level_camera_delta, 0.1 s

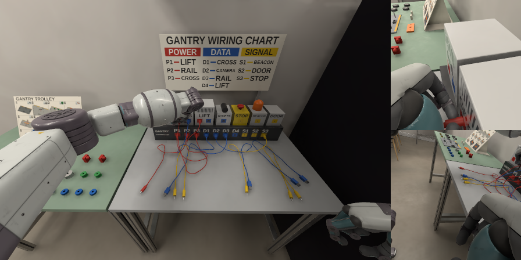R 409 462 103, -13 97 -23, -87 0 50, 12, tips 24 36 133, 26 81 136, 8 54 93. L -97 470 699, 14 87 47, 98 -17 4, 0, tips 23 -44 132, 27 -70 136, 9 -56 78. Base. Head 0 37. Camera 608, 0 60 80, 100 0 0

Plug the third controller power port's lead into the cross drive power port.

R500501502500500500499t500499500i500499500m500500500 L500501511500500500501t504484492i504518489m500500500 B500500500 E499500
